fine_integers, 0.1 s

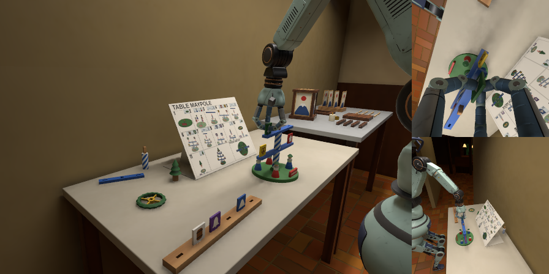R 402 -169 191, 6 -1 -100, 100 -1 6, 3, tips 0 -13 132, 7 4 132, -6 4 132. Base. Camera -11 609 393, 65 -72 -26, -74 -68 2
40208,-16906,19114,22055,21730,570,294,0,-1335,13234,669,397,13221,-597,414,13183,0,0,0

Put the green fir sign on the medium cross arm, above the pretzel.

40214,-16907,19125,22054,21729,571,453,0,-1535,13234,869,497,13221,-797,514,13183,4,0,0
